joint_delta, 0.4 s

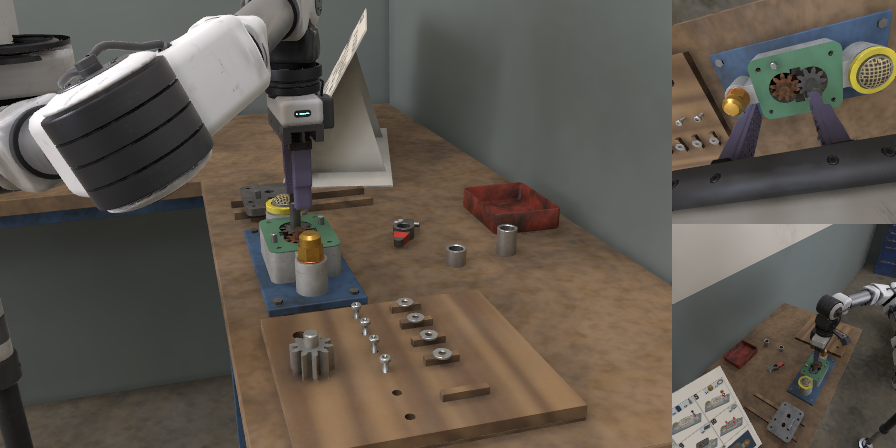R joints 73 99 -68 137 -67 98 -113, 541 -15 112, 0 0 -100, 0 100 0, 52. Torso joints 480. Base. Camera 400 -822 383, 21 91 -36, 97 -24 -3

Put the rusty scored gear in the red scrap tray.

R500492482508482492503467 B500500500
